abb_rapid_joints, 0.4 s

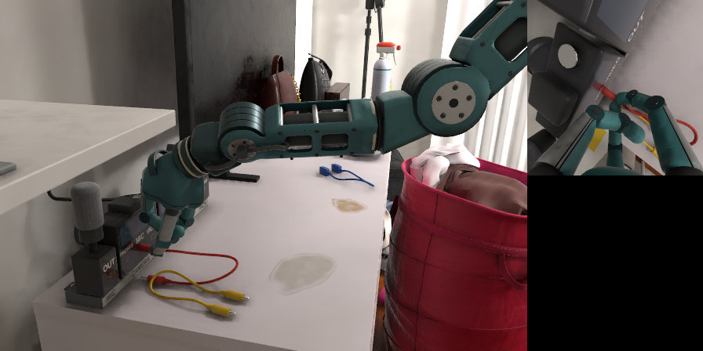R joints 19 34 53 154 29 30, 651 -237 54, 29 -20 -94, -78 51 -35, 15, tips 0 29 104, 9 5 149, -8 4 148. Torso joints 705. Base. Camera 688 456 405, -28 -90 -33, -96 30 0
MoveAbsJ [19.1,33.5,52.9,154.0,29.3,29.9], vmax, fine, tool0;
g_MoveTo 15.4;
Set_thumb [0.0,29.2,104.3];
Set_index [8.6,5.0,148.8];
Set_middle [-7.7,4.4,148.0];
Set_torso [705.3];
Set_base [0.0,0.0,0.0];

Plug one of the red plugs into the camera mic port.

MoveAbsJ [19.3,35.8,48.6,152.1,26.8,32.0], vmax, fine, tool0;
g_MoveTo 0.7;
Set_thumb [0.0,29.3,104.2];
Set_index [-0.8,-0.6,143.5];
Set_middle [2.9,-1.6,141.0];
Set_base [0.2,0.0,0.0];
